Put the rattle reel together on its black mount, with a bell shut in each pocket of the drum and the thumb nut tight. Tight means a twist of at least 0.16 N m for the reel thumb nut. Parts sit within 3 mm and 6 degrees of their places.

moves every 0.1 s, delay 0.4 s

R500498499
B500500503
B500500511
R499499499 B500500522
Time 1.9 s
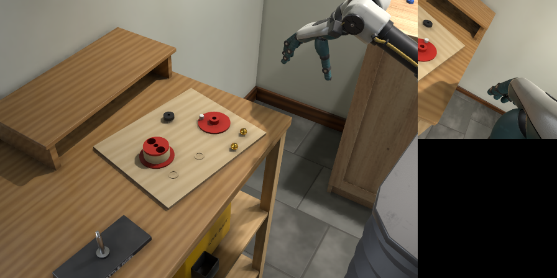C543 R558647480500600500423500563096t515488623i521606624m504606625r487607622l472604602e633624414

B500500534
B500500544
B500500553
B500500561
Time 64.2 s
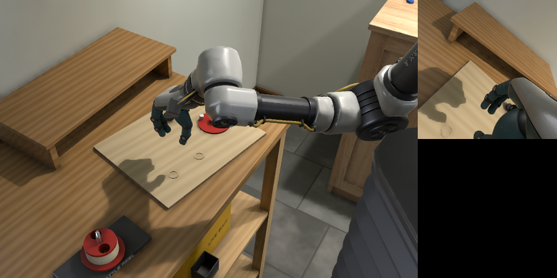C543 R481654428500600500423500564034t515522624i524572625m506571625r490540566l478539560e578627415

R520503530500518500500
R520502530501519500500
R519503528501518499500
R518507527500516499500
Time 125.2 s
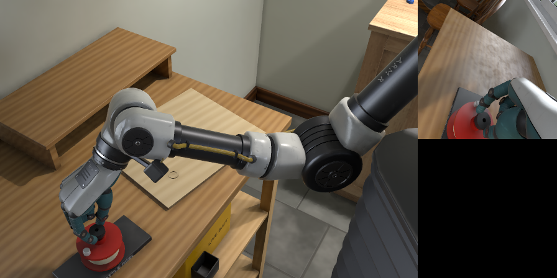C543 R451655367500600500418500442003t502534625i527560626m507545569r491541562l479539557e546621380

Rt509510498i496492498
Rt504500500i496501500
Rt502497500i498504500
Rt502496500i500505500
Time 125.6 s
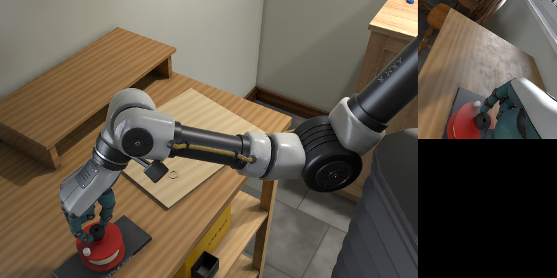C543 R451655367500600500419500442009t508529625i520564625m507545569r491541562l479539557e546621380

Rt498497500i503504500
Rt492500500i509501500
Rt486504500i514496500
Rt486508499i514492499
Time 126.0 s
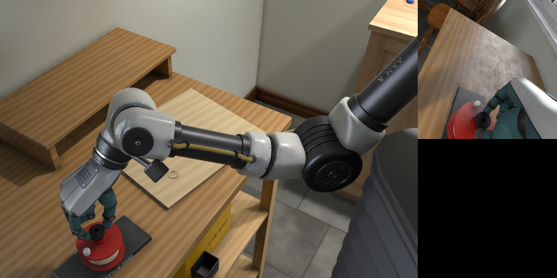C543 R451655367500600500418500442014t513526625i515567626m507545569r491541562l479539557e546621380

Rt492509499i508492499
Rt500510500i500491499
Rt506510500i494490499
Rt508510500i493490498
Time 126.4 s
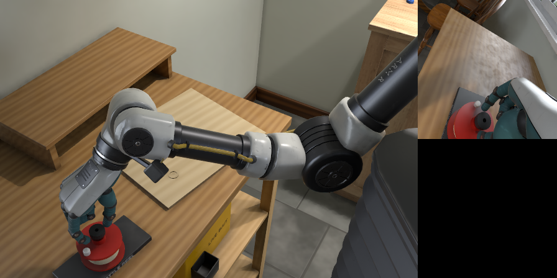C543 R451655367500600500418500442015t504526626i526567626m507545569r491541562l479539557e546621380

Rt508506500i495493498
Rt509505500i496494498
Rt510505499i495494497
Rt510505498i494494497
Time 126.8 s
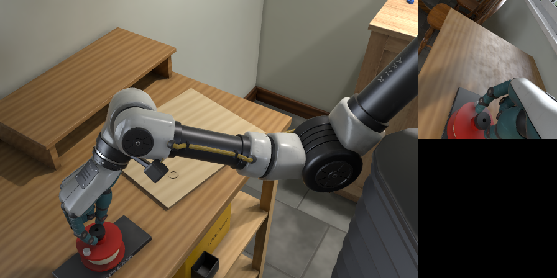C543 R451655367500600500418500442001t500535625i529559626m507545569r491541562l479539557e546621380

Rt511506498i494494497
Rt511507498i494493497
Rt511508497i494493497
Rt510509497i495492497
